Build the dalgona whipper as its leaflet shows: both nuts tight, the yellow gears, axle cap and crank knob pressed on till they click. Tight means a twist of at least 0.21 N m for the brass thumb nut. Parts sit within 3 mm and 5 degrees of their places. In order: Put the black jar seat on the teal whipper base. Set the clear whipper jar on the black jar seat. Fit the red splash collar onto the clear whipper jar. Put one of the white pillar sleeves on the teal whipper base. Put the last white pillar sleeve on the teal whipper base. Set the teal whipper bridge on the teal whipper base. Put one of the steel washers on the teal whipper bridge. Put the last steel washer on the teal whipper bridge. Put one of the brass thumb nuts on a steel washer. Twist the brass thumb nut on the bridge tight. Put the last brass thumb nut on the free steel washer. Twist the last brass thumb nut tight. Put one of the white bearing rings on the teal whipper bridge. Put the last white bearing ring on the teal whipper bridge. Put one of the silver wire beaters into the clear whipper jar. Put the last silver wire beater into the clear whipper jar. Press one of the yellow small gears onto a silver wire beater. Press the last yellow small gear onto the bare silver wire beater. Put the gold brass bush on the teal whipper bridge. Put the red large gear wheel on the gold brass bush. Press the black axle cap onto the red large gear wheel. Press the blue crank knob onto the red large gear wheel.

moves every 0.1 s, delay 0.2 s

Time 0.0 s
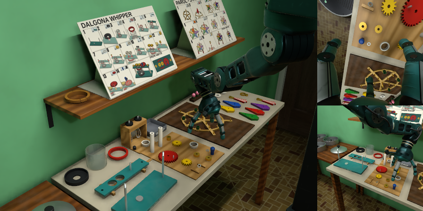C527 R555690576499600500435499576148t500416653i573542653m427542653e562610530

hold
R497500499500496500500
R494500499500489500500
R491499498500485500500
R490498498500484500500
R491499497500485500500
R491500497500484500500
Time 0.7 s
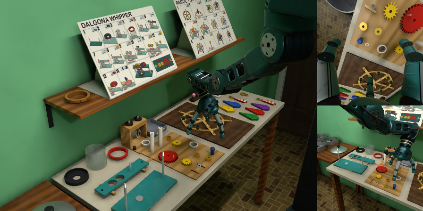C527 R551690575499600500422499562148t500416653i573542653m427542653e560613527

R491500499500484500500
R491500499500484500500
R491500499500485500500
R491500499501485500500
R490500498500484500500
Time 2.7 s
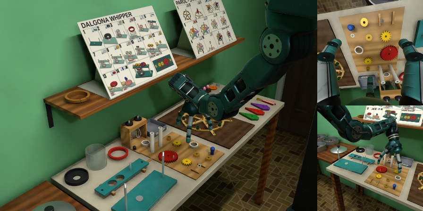C527 R536686566500600499405499470148t500417653i572542653m428542653e555629506

R492492485500484500500
R492493486500485500500t500501500
R492492485500485500500
R492492485500485500500
R493492485500485500500
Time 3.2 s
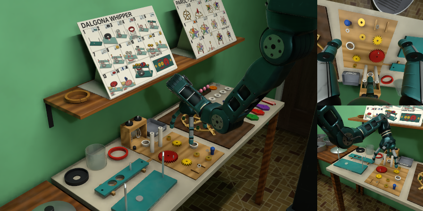C527 R532682558500600499417500444148t500418653i571541653m429541653e557634497

R493491485500485500500
R492491485500485500500t500504501i495497502m505497502
R492492485500485500500t500501500i499499500m501499500
R491492485500485500500t500505501i494497502m506497502
R491493484499485500500t500499500i501501499m499501499
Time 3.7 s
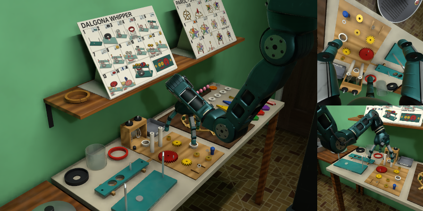C527 R528677550500600500437500423142t500420653i569540654m431540654e559637489

R491493484499484500500t500503501i497498501m503498501
R492494485500485500500t500498499i503502498m497502498
R495496491500491501500i502501499m498501499
hold
hold
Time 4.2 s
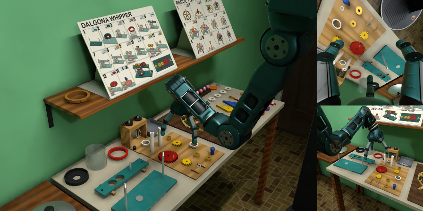C527 R523674542500600500458500409142t500420653i569540653m431540653e561639484

hold
hold
R494497483500493500500t500502500i499500500m501500500
R487494465500486500500t500506501i494497502m506497502
R485494457500483500500t500503500i499499500m501499500
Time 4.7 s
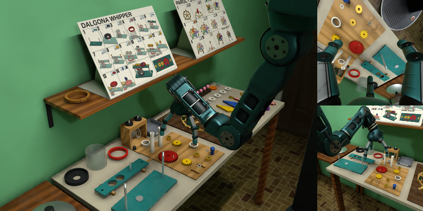C527 R522673540500600499462499408143t500420652i569540653m431540653e562640483

R485495458500484499500t500506501i493496502m507496502
R483495459500484500500t500518503i477487503m523487503
R482495459499483500500t500501500i499500499m501500499
R482495459499483500500t500500499i499500499m500500499
R483496458499483500500t500507499i491495499m509495499
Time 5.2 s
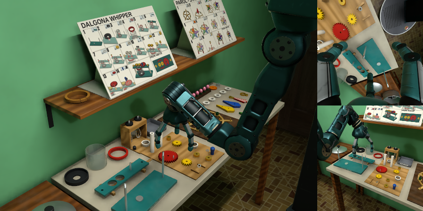C527 R514670517501600500493500400110t500434655i554531656m446531656e565642473

R483496457499483500500t500497499i504502498m496502498
R484495458499484500500t500505500i494497499m506496499
R484495458499484500500t500494499i509505498m491505498
R483495458499483500500t500499499i504503499m496503499
R484495459499483500500t500497499i505503499m495503499
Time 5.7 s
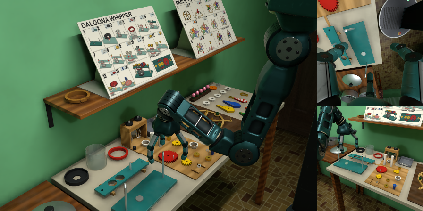C527 R505667494501600501524500403112t500434654i555531654m445532654e565643467

R485495462499485500500
R491497477499491500500
R497499492
R500500500
hold
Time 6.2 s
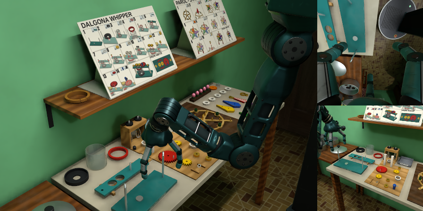C527 R499666478502600500544500410121t500431653i559534653m440534653e563642464

hold
hold
B504500500
B514500500
B529500500
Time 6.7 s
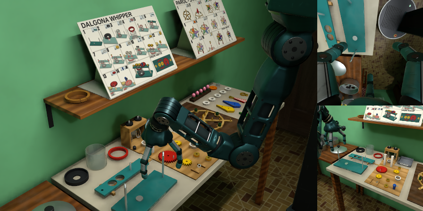C527 R499665479501600500544499410121t500431653i560534653m440534653e562642464

B543500500
B553500500
B557500500
B555500500
B550500500
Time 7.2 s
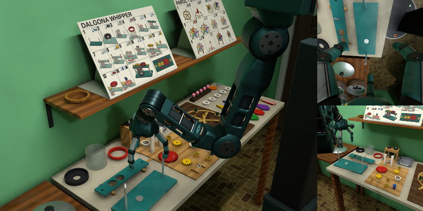C527 R483666497501600500544499410121t500431653i560534653m440534653e547642482

B540500500
B526500500
B511500500
hold
hold
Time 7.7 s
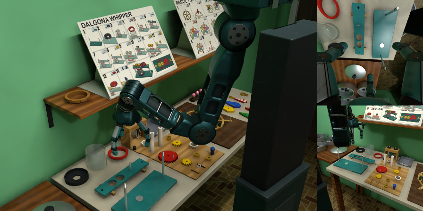C527 R471666511502600499544499410121t500431653i560534653m440534653e535642496

hold
hold
hold
hold
R500503500e500503500
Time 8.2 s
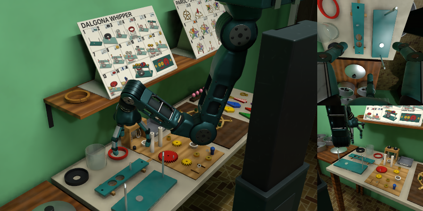C527 R472666510501600500544499410121t500431653i560534653m440534653e536642496

R501508499e500509500
R501514499e500515500
R500520500e501519500
R499525501e503521500
R500525501e502521500
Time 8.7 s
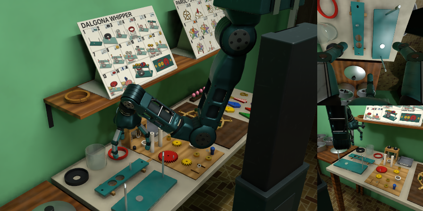C527 R472672510501600500544499410121t500431653i560534653m440534653e536648496

R501521500e501521500
R501521499e501521500
R500520499e500520500
R500520500e500520500
R499520501e500520500
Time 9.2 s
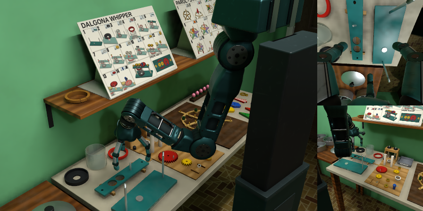C527 R472684510501600500544499410121t500431653i560534653m440534653e537659496

R500519500e499520500
R500518500e499520500
R500520500e500521500
R500522500e500521500
R500521500e500521500
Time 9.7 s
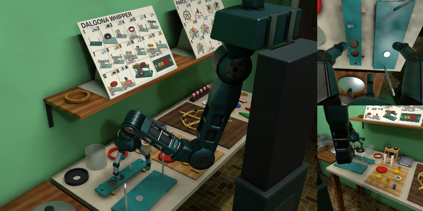C527 R472695510501600500544499410121t500431653i560534653m440534653e536670496

R500520500e500521500
R500519500e499521500
R500516500e497521500
R500510500e497515500
Re499507500
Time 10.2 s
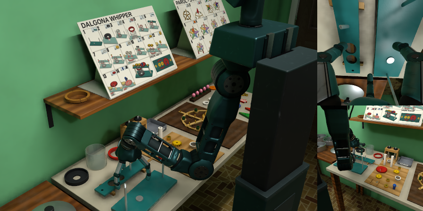C527 R472706510501600500544499410121t500431653i560534653m440534653e536682496

R500501500
hold
hold
hold
R486502500500501500500
R471503500500502500500t500501500
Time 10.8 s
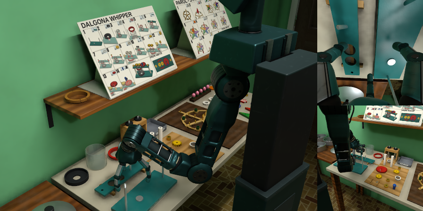C527 R472707510501600500544499410121t500431653i560534653m440534653e536683496

R464502499500502500500m501500500
R464501498500502500500t500501500i499499500
R465501498500502501500t500505500i495497500m504497500
R467501498500502501500t500501500i499499500m501499500
R468501498500502501500t500505501i494497501m506496501
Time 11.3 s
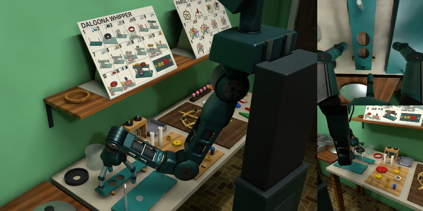C527 R454708510502600500540499408118t500433653i558533653m442534653e521678495

R468501499t500498500i502501500m499501500
R468502504
R469502510
R470503513
R471503514
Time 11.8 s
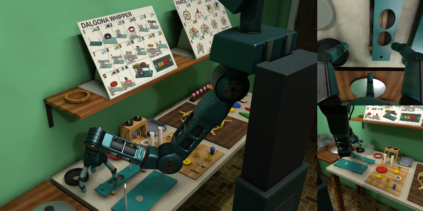C527 R437709511502600500539499408117t500433653i558533653m442533653e506670495

R471502513
R472501513
R476500517
R481500522
R483500525
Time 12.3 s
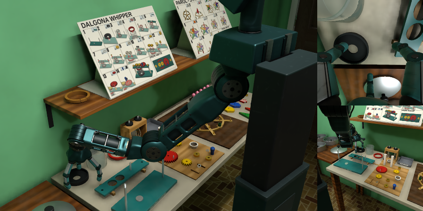C527 R422710518502600500539499408118t500433653i558534653m442533653e494659499

R485501523
R490500515
hold
R500500500
hold
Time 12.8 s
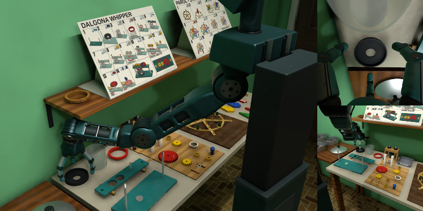C527 R415710528501600499539499408118t500433653i558534653m442533653e487651504

hold
hold
R501506500500501500500t500501500i499499500m501500500
R501512499t500502500m501499500
R501515497t500505500i497498500m503498500
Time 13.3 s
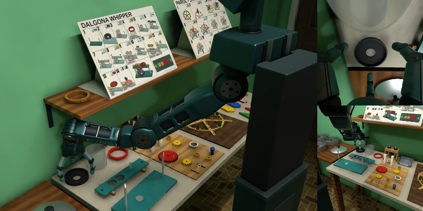C527 R416711527501600500538499407118t500433653i558534653m442533653e488652504

R501514497t500511501i489493501m512493501
R500509498t500502500i497498500m503498500
Rt500496499i502501499m497502499
Rt500494499
hold
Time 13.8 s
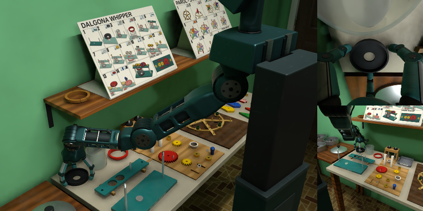C527 R416717526501600500538499407106t500438653i553530653m447530653e487652503

Rt500504500i497498500m503498500
Rt500509500i495497500m505497500
Ri495497500
Rt500503500i495497500m505497500
Ri495497500m505497500
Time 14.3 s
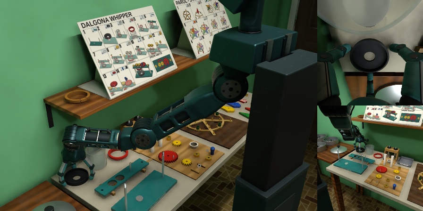C527 R416717526501600500538499407101t500442652i551530652m448530652e488652503

Ri495497500m505497500
Rt500502500i495497500m505497500
Rt500503500i499500500m501500500
Rt500499500
Rt500504500i493496500m507496500
Rt500510500i485492499m515492499
Rt500515499i481489497m520489497
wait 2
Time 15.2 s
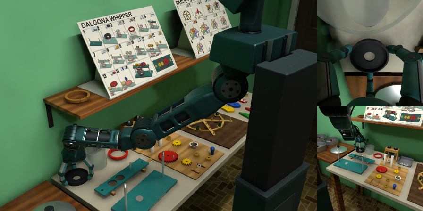C527 R416717526501600500538499407091t500444652i545526652m454527652e488652503

hold
R502494500
R503489499
R503487498
R504487496
R513490489500497500500
R524495483500494500500
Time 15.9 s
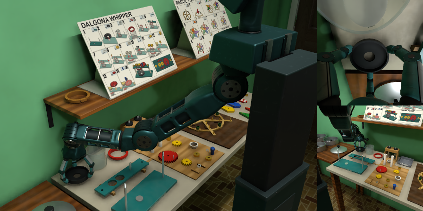C527 R417712526501600500538500407091t500444652i545526652m454527652e489654503

R529497480500493500500
R529496480500493499500
R531496485500490499500
R534497490500486499500
R537497492500485500500
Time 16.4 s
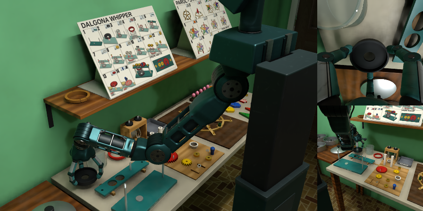C527 R430709517501600500548500412091t500444652i545526652m454527652e504669498

R538497492500485500500
R537497493500485499500
R535497494500485499500
R531499495499485499500
R529500495499486500500
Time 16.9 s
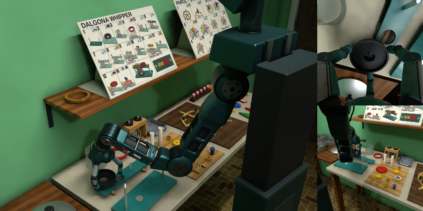C527 R450707513500600501571501429091t500444652i545526652m454527652e524680497

R529500494500487500500
R529500494500488499500
R529501494500487499500
R527501494500488500500
R521502489500492500500
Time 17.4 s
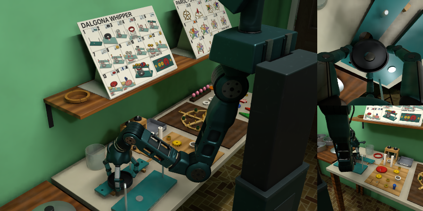C527 R466707510501600501586500450091t500444652i545526652m454527652e540684497

R514503484499495499500
R510503481499497499500
R509503480500497500500
R510502481500497500500
R511501481499497500500
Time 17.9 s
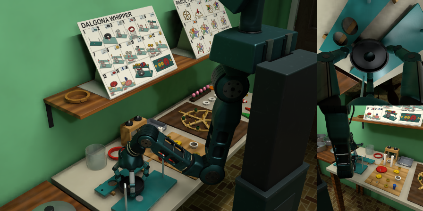C527 R475709502501600501592500461091t500444652i545526652m454527652e549685496

R513502481500497500500
R513501482500498500500
R508501489
hold
R500500500
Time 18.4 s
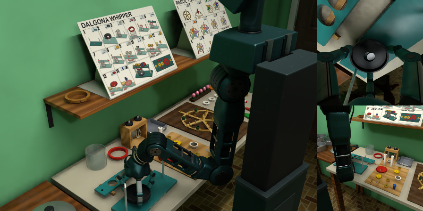C527 R482710492500600501594500465091t500444652i545526652m454527652e555686496

Ri483489497m518488497
R501500500m518488497
R502502500m518488497
R502504501m518488497
R502505501i483489497m518488497
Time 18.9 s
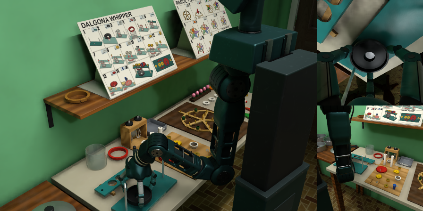C527 R482710492500600501594500465091t500444652i545526652m454527652e555686496

R501504500i483489497m517488497
R500503499i483489497m517488497
R500503500i483489497m517488497
R500503500i483489498m517488498
R500503500i483489498m517488498
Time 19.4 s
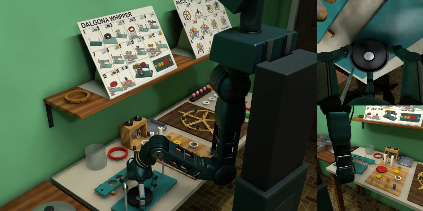C527 R483712492500600501594500465091t500444652i545526652m454527652e557686497

R500502500i483489497m517488497
R500503500i483489497m517488497
Ri483489498m517488498
R500500500i483489498m517488498
Ri483489498m517488498
R500500500i483489497m517488497
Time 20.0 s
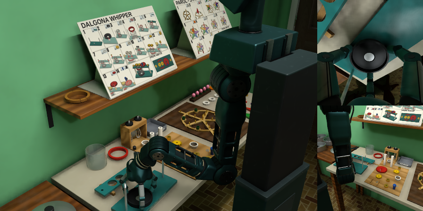C527 R483713492500600501594500465091t500444652i545526652m454527652e557686497

Ri483489497m517488497
Ri483489497m517488497
Ri483489498m517488498
Rt500507500i491494500m509494500
Rt500501500i500500501m500500501
Rt500499500i501500500m499500500
Rt500498500i501501500m499501500
Rt500498500i501501500m499501500
Rt500498500i502501500m498501500
Rt500493500i508505500m493504500
Ri509505500m492505500
hold
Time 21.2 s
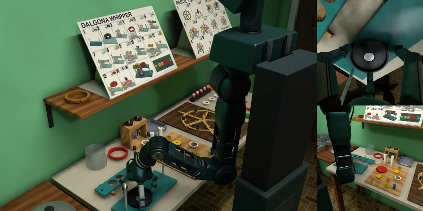C527 R483713492500600501594500465098t500440652i548528653m451529653e557686497

hold
hold
hold
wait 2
R499494501
R499487501
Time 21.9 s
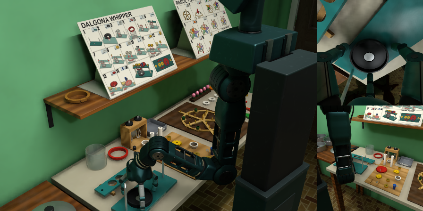C527 R483713492500600501594500465114t500435653i556533653m443533653e557686497

R498485502
R497486503
R493488510501503501500
R487490517502507502500
R484492520502508502500
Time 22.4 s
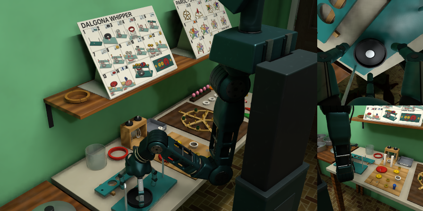C527 R481706494499600501593501464114t500435652i556533653m443533653e552686496

R483492520502509503500
R483493520503511504500
R483495519503513506500
R483495518503514506500
R483494517503513506500
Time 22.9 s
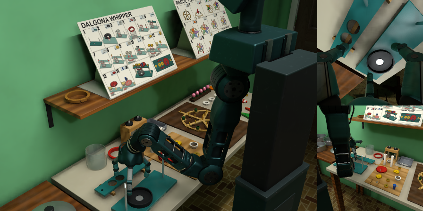C527 R471702505493600506584509447114t500435652i556533653m443533653e544685496

R481494517503513507500
R482495518503514506500
R482494518503514506500
R481494518502513507500
R481497519502513507500
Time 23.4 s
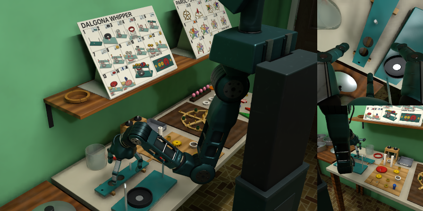C527 R461699515485598513566520428114t500435652i556533653m443533653e537684496

R481499521502512507500
R481500522502512507500
R480501522501512507500
R480503522501511507500
R482503521502510507500
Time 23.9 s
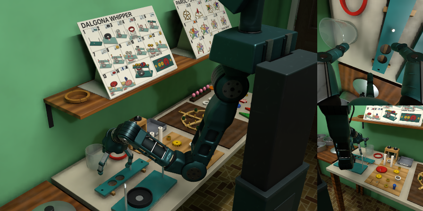C527 R450698527476595520544529415114t500435652i556533653m443533653e529682497

R490502514501507505500
R497500505
hold
hold
R491501510500502500500
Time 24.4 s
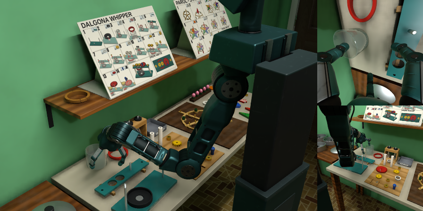C527 R445699533472593524533533412114t500435652i556533653m443533653e527681499

R481501522499504501500
R478502528499504501500
R480502528499504501500
R482504526498503500500
R485507521497502498500
